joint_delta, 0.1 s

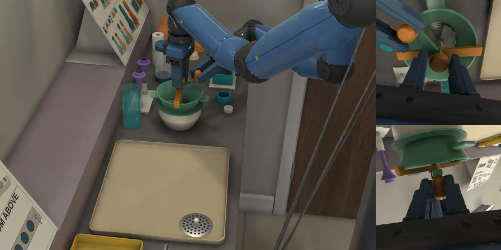R joints 43 -12 103 70 -91 -90, 421 -251 146, 63 70 -35, -74 67 0, 24. L joints -48 39 60 0 -99 36, 468 -211 149, 0 0 -100, 20 98 0, 36. Torso joints 806. Base. Camera 225 1248 1034, 12 -81 -58, -99 -16 3

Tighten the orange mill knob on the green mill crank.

L500501498500501501494 B500500500
